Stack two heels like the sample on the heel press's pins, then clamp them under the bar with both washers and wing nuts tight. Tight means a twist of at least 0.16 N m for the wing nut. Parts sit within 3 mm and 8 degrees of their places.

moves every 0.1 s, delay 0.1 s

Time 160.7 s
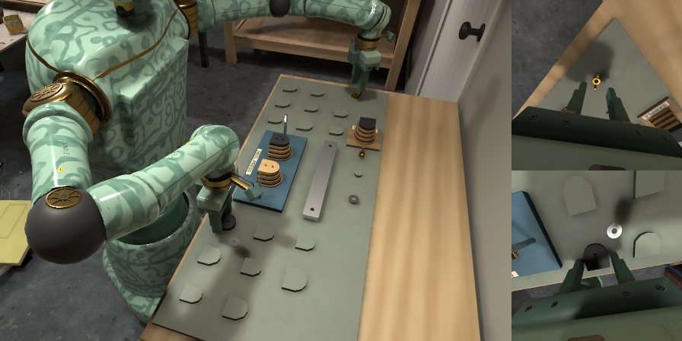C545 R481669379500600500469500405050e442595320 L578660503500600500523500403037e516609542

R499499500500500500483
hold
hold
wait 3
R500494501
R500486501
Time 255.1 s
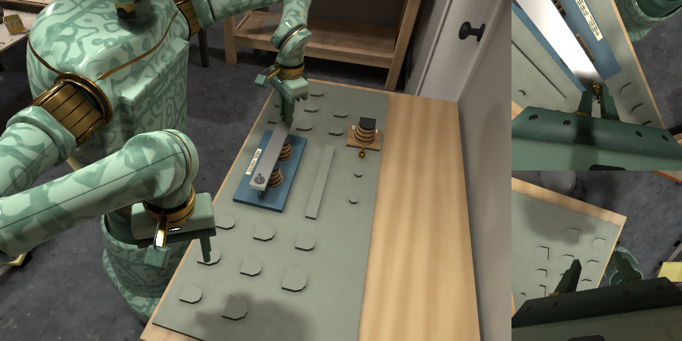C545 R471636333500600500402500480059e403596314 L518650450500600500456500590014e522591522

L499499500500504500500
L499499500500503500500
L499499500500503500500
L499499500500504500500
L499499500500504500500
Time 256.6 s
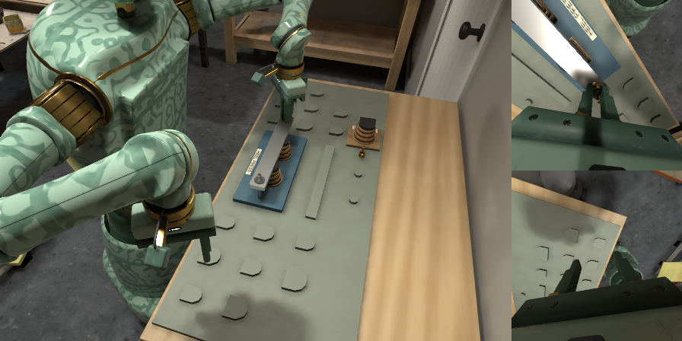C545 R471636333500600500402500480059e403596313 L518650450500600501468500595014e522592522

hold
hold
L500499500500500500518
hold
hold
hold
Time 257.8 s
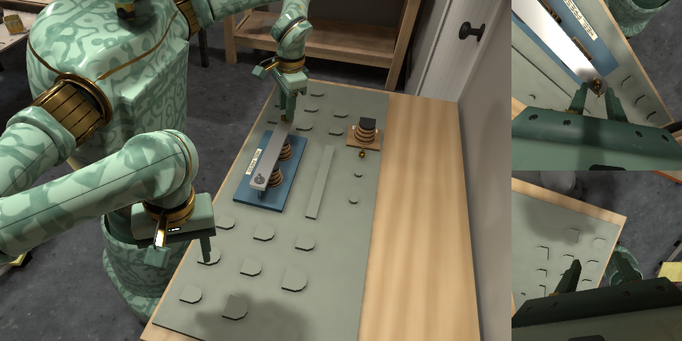C545 R471636333500600500402500480059e403596314 L519645450500600501468500595032e522589522

L522483492500496500500
L528492490500490500500
L532499490500484500500
L533503491500482500500
L533503491500482499500
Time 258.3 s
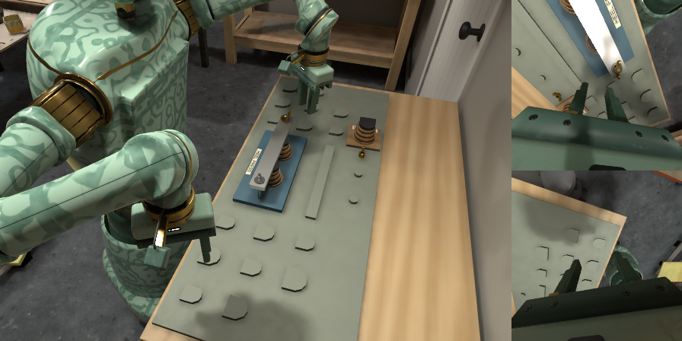C545 R471636333500600500402500480059e403596313 L532640445499600501452499588032e522586517

L533503491500481499500
L534502491500481499500
L534502490499481499500
L533503490499481499500
L532505490500482499500
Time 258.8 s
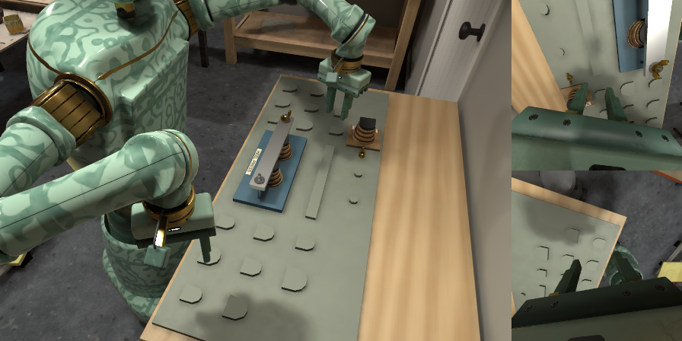C545 R471636333500600500402500480059e403596314 L550641440499600500425499566032e523587508

L530509491500482499500
L526517493500481499500
L521523495500482499500
L515525496500486499500
L511523496499491499500
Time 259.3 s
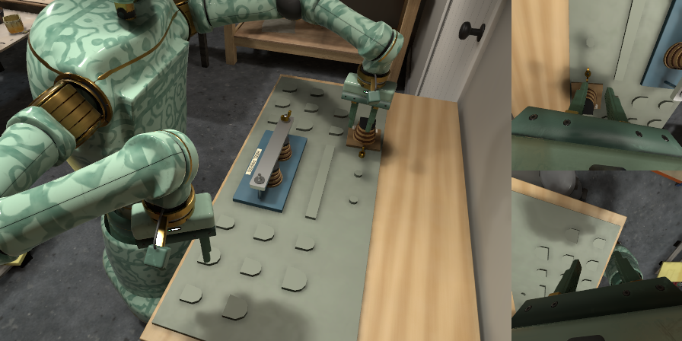C545 R471636333500600500402500480059e403596314 L564649436499600500408499539032e523592496

L508519497
L506515498500498499500
L504509498
L502506499
hold
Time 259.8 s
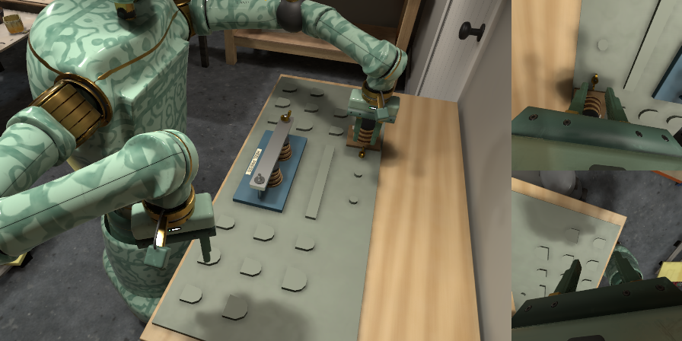C545 R471636333500600500402500480059e403596314 L568657434500600500405500533032e523598491

hold
hold
L500500500
L500500500500500500497
L500505501
L501511502
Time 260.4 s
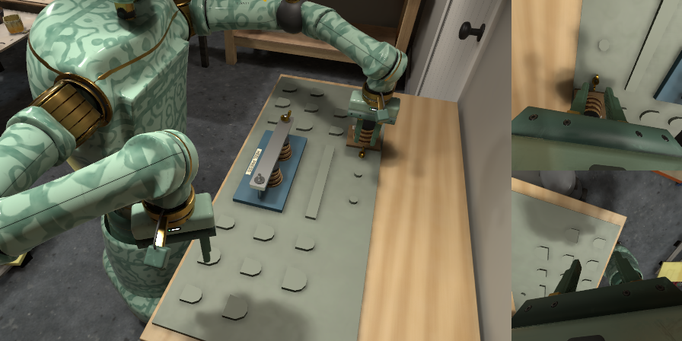C545 R471636333500600500402500480059e403596314 L568658434500600500405500533029e523599491

L501517502
L500520501
L500519501e500507500
L499515500500500500503
L500509500
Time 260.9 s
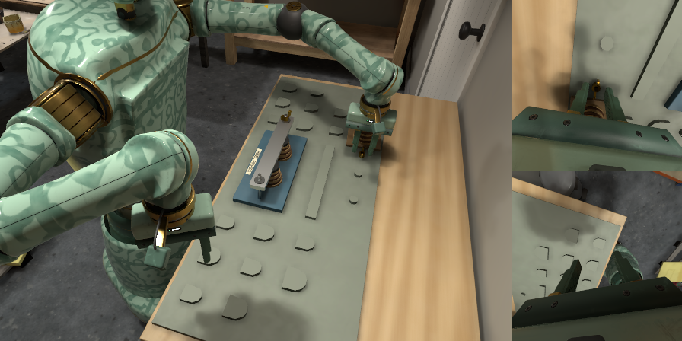C545 R471636333500600500402500480059e403596313 L569668435500600500405500533029e524603491

L500506501500501500496
hold
hold
L499500500500500500479
hold
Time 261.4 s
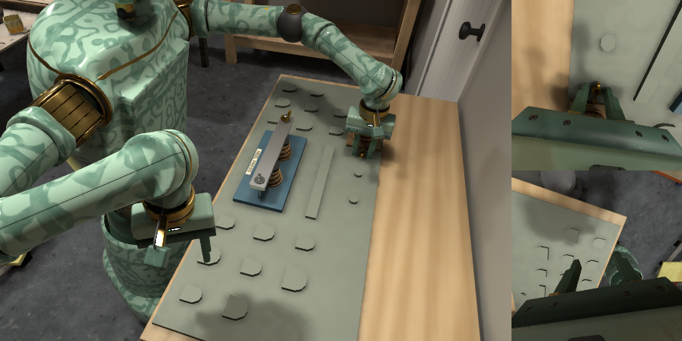C545 R471636333500600500402500480059e403596313 L569670435500600500406500533016e524605490

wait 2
L499496500
L499493500
L500490500
L500488500
L499486500
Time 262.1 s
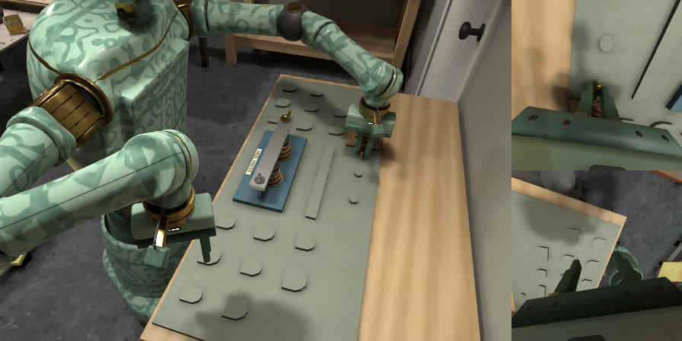C545 R471636333500600500402500480059e403596313 L569668435500600500406500533015e524603491

L499484500500499500500
L499483500500495500500
L500481500500491500500
L499480500500487500500
L497480499500483500500
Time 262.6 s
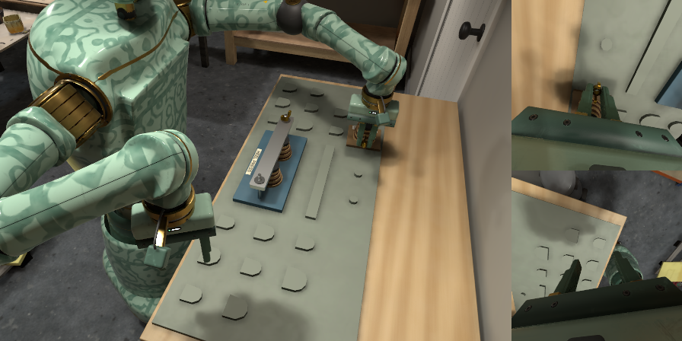C545 R471636333500600500402500480059e403596313 L569661435500600500404500529015e523599491

L493480497500480500500
L489481495500480500500
L485484492500481500500e497482499
L482487489500481500500
L479490488500481500500
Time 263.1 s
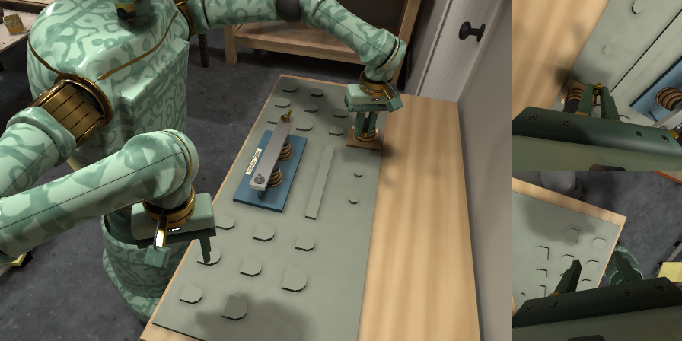C545 R471636333500600500402500480059e403596313 L565650432500600500400500492015e522591491

L477491488500481500500
L477492488500480501500
L478492487500480501500
L477493486500481500500
L475493486500481500500
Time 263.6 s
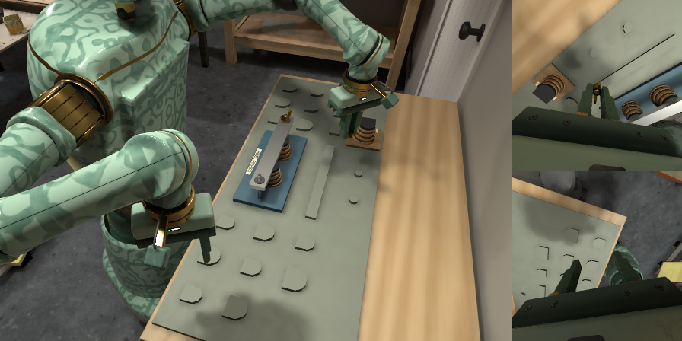C545 R471636333500600500402500480059e403596314 L553645425500600500410500457015e520583490

L474492486500480500500
L475492487500480500500e495490494
L475493487499481501500
L475493486499481501500e495493493
L475494486500480500500e495495491
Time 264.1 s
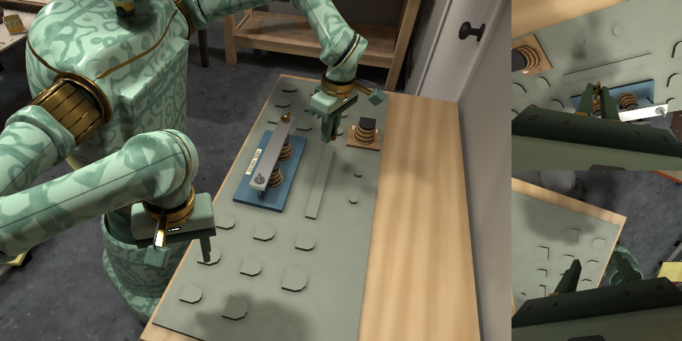C545 R471635333500600500402500480059e403596314 L540642418500600500431500428015e517576486

L475495486500480500500e493492490
L475497486500481500500e492491489
L476498487500481500500e494495490
L476499487500481500500e494496489
L477500487500480500500e492494489
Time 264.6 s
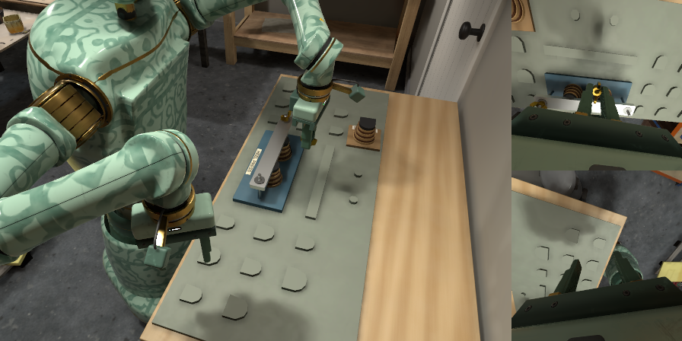C545 R471635333500600500402500480059e403596314 L528640410500600501462501408015e513573481

L477501487500480500500e493497489
L477501487499481501500e494498489
L479499488499481500500e493497489
L480498489500480500500e494499489
L480500489500480500500e495501489
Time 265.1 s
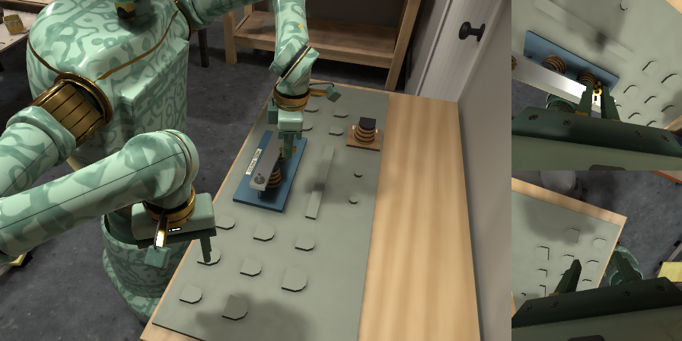C545 R471636333500600500402500480059e403596314 L516640403500600500497500400015e509571474

L482500489500481500500e496503490
L482502490500481500500e494501490
L484501491500481500500
L485501492499485500500
L487502493499489500500
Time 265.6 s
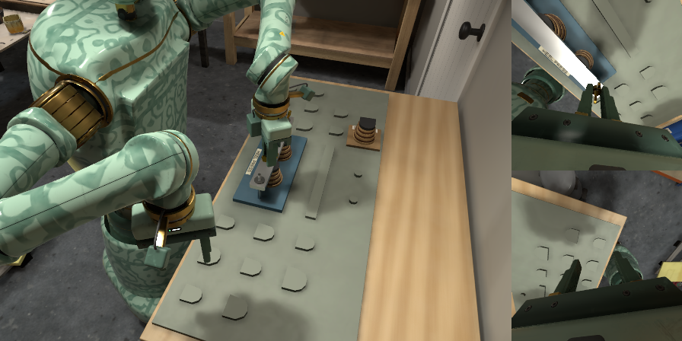C545 R471636333500600500402500480059e403597313 L506641398500600501533501406015e506570469

L489503494500494500500
L492504496
L495505498
L497506500
L499504500
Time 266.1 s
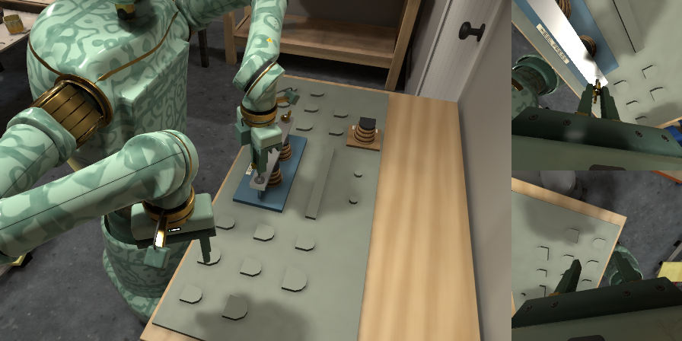C545 R471636333500600500402500480059e403597313 L501643395500600501543500410015e503570465

L500502500
hold
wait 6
L500500500
L500501500
L500503499
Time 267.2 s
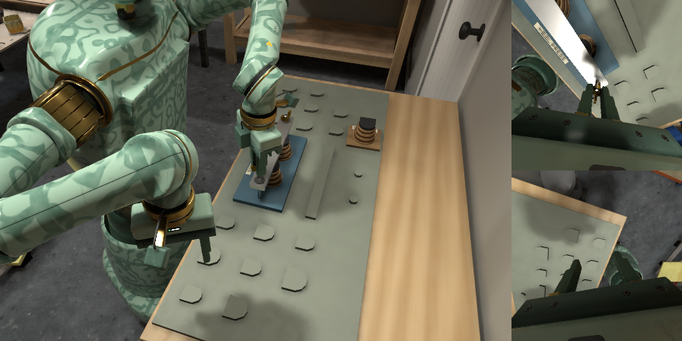C545 R471636333500600500402500480059e403597313 L501644395500600500543500410015e503571465

L499504499
L499504500
L499504501
L500504501
L500503500
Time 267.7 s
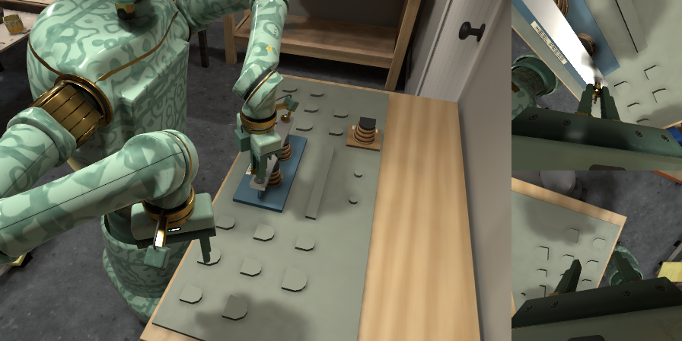C545 R471636333500600500402500480059e403597313 L501646394500600500543500410015e504572464

L500503500
L500499500
hold
hold
L499500501
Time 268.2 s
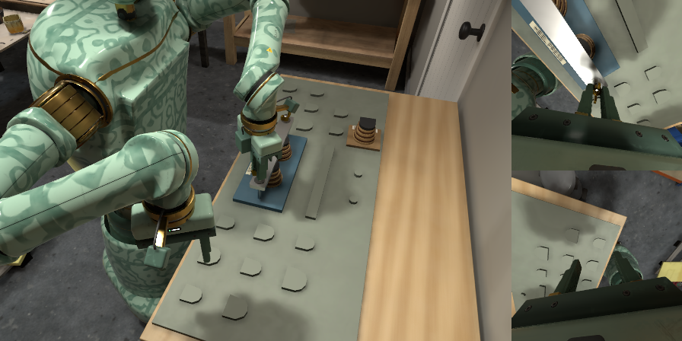C545 R471636333500600500402500480059e403597313 L502647394500600500543500410015e504572464

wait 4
L499500501
hold
L499501501
hold
hold
L499500501
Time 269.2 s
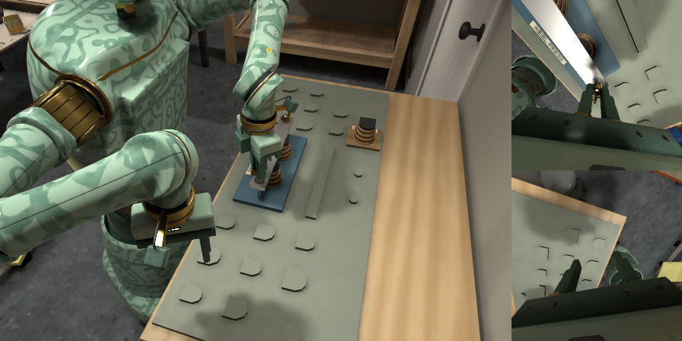C545 R471636333500600500402500480059e403597313 L501647395500600500543500410015e504572464

L498501501
hold
L499500500
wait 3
L499501501
hold
hold
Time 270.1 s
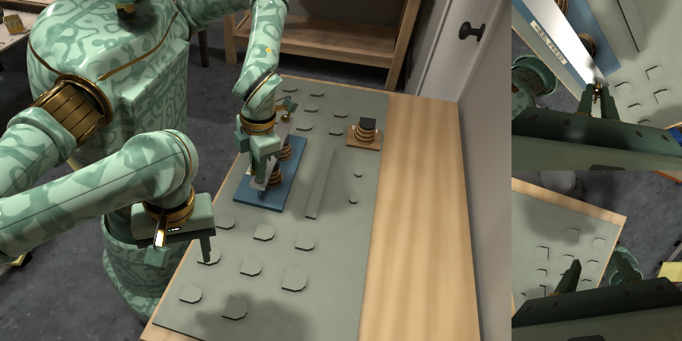C545 R471636333500600500402500480059e403597313 L501647395500600500543500410015e504572464

hold
L500500500
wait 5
L500501500
hold
hold
hold
L500500500
hold
hold
L500501500
hold
L501500500
hold
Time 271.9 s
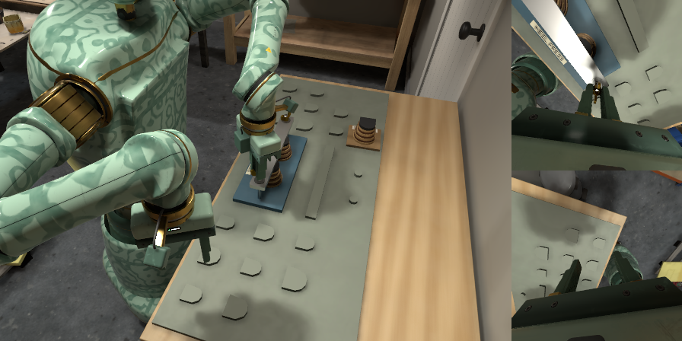C545 R471635333500600500402500480059e403597313 L501647395500600500543500410015e504572464

L500501500
hold
hold
L500500500
hold
hold
L499501500
hold
hold
L499500500
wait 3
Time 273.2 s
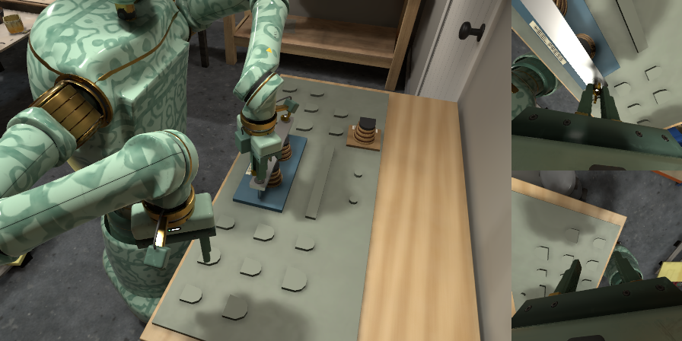C545 R471636333500600500402500480059e403597313 L501647394500600500543500410015e504572464

L500501500
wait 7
L499502500
L499501501
L500501501
L501501501
hold
L501502500
L502502500
L502501499
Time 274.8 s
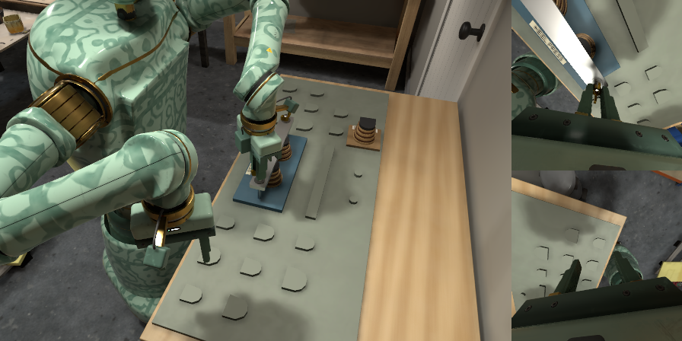C545 R471636333500600500402500480059e403597313 L501647394500600500543500410015e504573464

L501501499
L499501499
L498501499
hold
L497501501
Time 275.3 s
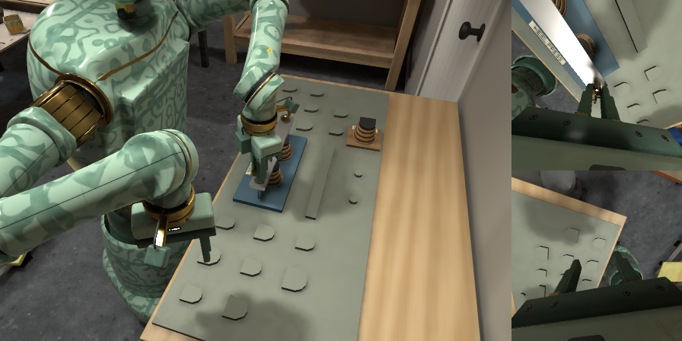C545 R471636333500600500402500480059e403597313 L502647394500600501543500410015e504573464

L497501501
L497501502
L499501502
L501502503
hold
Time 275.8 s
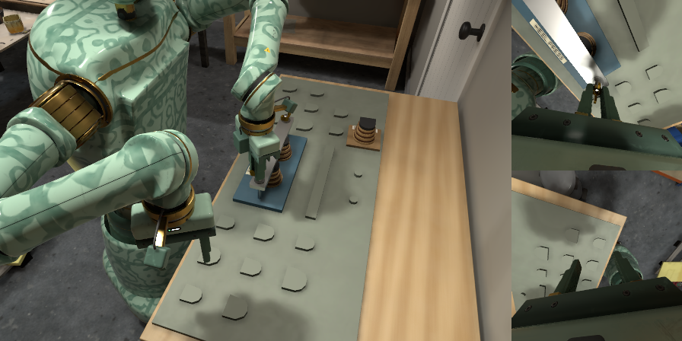C545 R471636333500600500402500480059e403597313 L501647394500600500543500410015e504572464

L502501503
L504501503
L504501502
L503502500
L500501500
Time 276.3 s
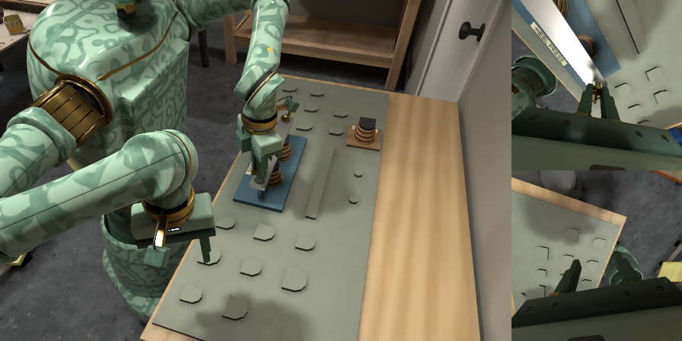C545 R471636333500600500402500480059e403597313 L502647395500600500543500410015e504572465

hold
L499500501
L499501501
L500502500
L500502500
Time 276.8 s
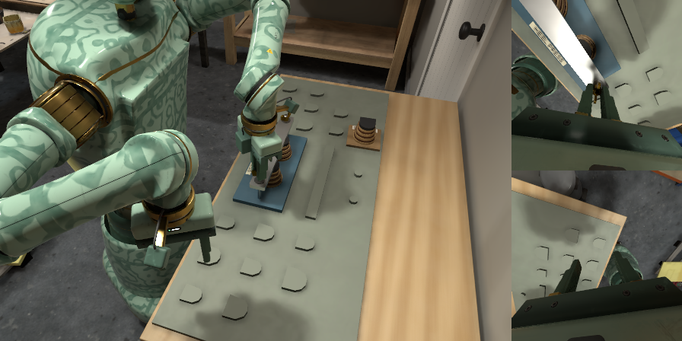C545 R471636333500600500402500480059e403597313 L502648395500600500543500410015e504573465

hold
L499501500499500500500
L499502500
L500502501
L500501501
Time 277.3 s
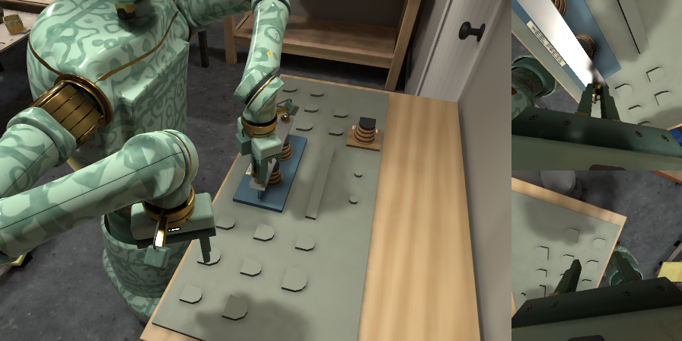C545 R471636333500600500402500480059e403597313 L502649395500600500543500410015e505573465

L500501500
L500502500
hold
L500502501
L500503501
hold
L499502500
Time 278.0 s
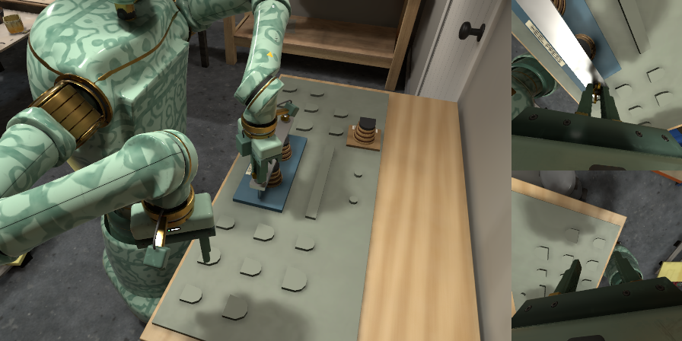C545 R471636333500600500402500480059e403597313 L502650395500600499543500410015e505574465

hold
hold
L500500500
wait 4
L500500500500501500500
L500500500500509500500
L499500500500520500500
L499501501500534500500
L499501501500545500500
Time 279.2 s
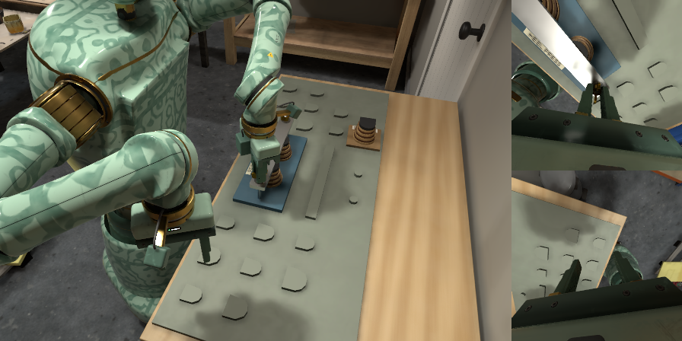C545 R471636333500600500402500480059e403597313 L502650395500600500529500404015e506575465

L500501501500551500500
L500501501500553500500
L500501501500553500500
L500500501500553500500
L500500501499553499500
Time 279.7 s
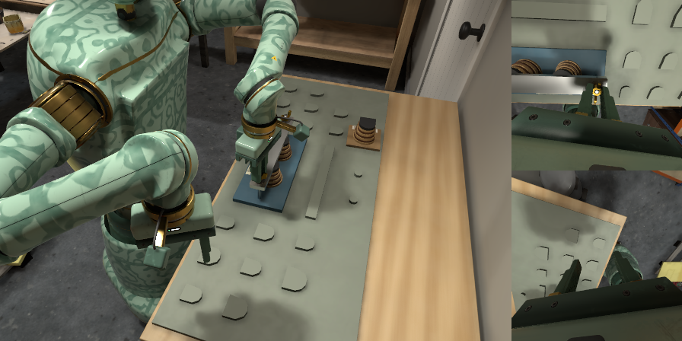C545 R471636333500600500402500480059e403597313 L501650395500600500443500418015e511585467

L500501501499553499500
L500501501500553500500
L500501500501553500500
L500501500500553499500
L500500500500553499500
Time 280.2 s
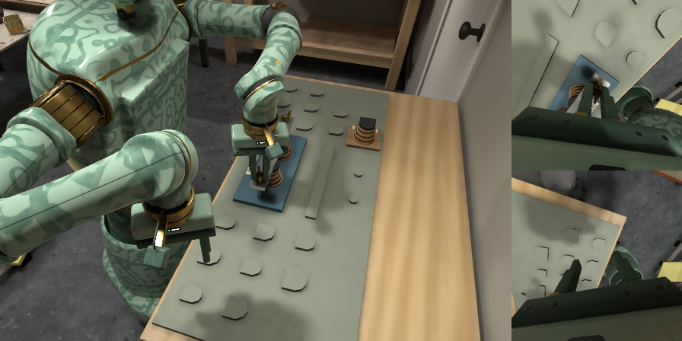C545 R471636333500600500402500480059e403597313 L501650395500600500400500502015e514596467

L500501500500553500500
L500501500500553500500
L500500500500553499500
L500501500500553499500
L500501500499553500500
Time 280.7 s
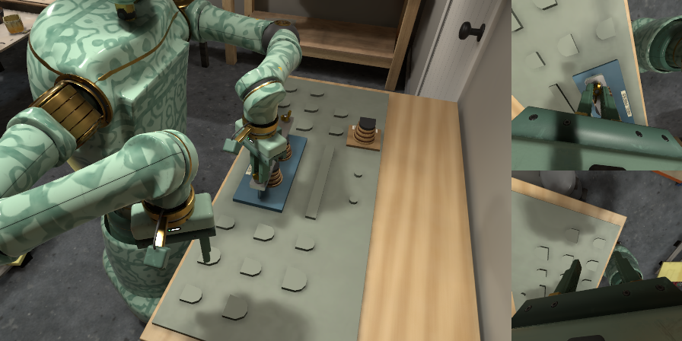C545 R471636333500600500402500480059e403597313 L501650395500600500447500585015e514606466

L500500500499553500500
L500500500500553500500
L500501499500553499500
L500501499499552499500
L500501500499552500500
